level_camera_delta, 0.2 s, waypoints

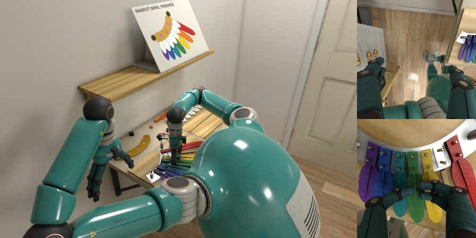R -24 748 847, -1 100 -1, 16 1 99, 7, tips 0 -13 130, 12 11 130, -12 11 131. L -203 539 530, 0 100 0, 58 0 82, 126, tips 0 75 145, 12 -74 147, -12 -74 147. Base. Camera 774, -1 53 85, 100 2 0

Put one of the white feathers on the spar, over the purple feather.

R499493526500504500503t500499500i500502500m500502500 L500500500 B500500500
